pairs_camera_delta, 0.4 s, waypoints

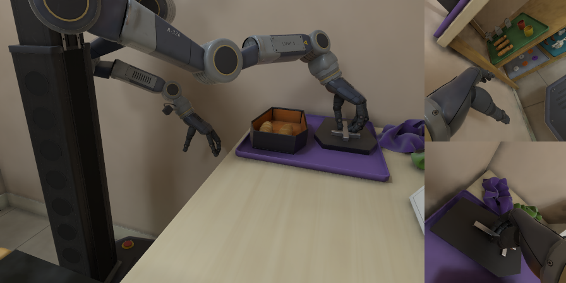R 371 -45 837, -2 93 37, 93 15 -33, 9, tips 15 38 125, 22 62 125, 4 62 126, -12 73 122, -27 75 109. L -42 34 1081, -2 93 38, -96 -12 24, 96, tips 15 12 123, 21 -106 124, 4 -106 125, -13 -107 122, -28 -104 102. Base. Camera 1102, 2 -93 -38

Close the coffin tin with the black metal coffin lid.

R: position x=+1 y=-9 z=-2 rotation rx=+0.0 ry=+0.0 rz=-0.1 grip=-9 thumb thumb_x=-2 thumb_y=+18 thumb_z=-7 index index_x=-1 index_y=-10 index_z=-3 middle middle_x=+1 middle_y=-9 middle_z=-4 ring ring_x=+0 ring_y=-1 ring_z=+0 little little_x=+0 little_y=+0 little_z=+0 | L: position x=+0 y=+0 z=+0 rotation rx=+0.0 ry=+0.0 rz=+0.0 | base forward=+0 left=+0 turn_left=+0.0
